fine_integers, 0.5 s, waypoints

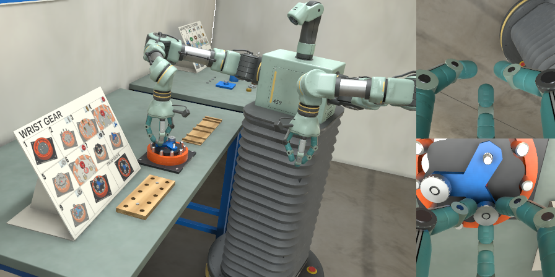R 472 -314 76, 0 0 -100, 97 -25 0, 22, tips 0 -19 147, 18 10 148, -15 9 148. L 409 165 141, 0 0 -100, -16 -99 0, 21, tips 0 18 146, 16 -9 147, -16 -9 147. Base. Camera 1569 496 676, -80 -45 -39, -52 84 11
47184,-31364,7625,-24827,-19222,-32,2242,0,-1911,14738,1824,979,14756,-1523,923,14794,40891,16546,14093,-31306,2494,-2,2106,0,1842,14634,1605,-941,14662,-1628,-893,14661,0,0,0

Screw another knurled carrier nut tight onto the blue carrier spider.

47222,-31386,7581,-31408,-1709,70,357,0,782,13183,-1223,-774,12542,1377,-823,12498,40918,16552,14051,-31298,2495,-59,2089,0,1800,14621,1604,-942,14615,-1680,-934,14639,-10,-37,6
